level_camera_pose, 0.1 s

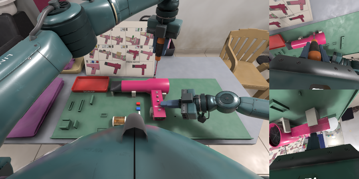R 124 416 250, -86 46 24, -27 0 -96, 0. L 104 271 422, 0 100 0, 89 0 -45, 29. Base. Head 0 52. Camera 509, 0 78 62, 100 0 0
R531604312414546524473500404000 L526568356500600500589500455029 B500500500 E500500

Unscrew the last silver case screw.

R531605312415546524473500404000 L526568356501600500588500453000
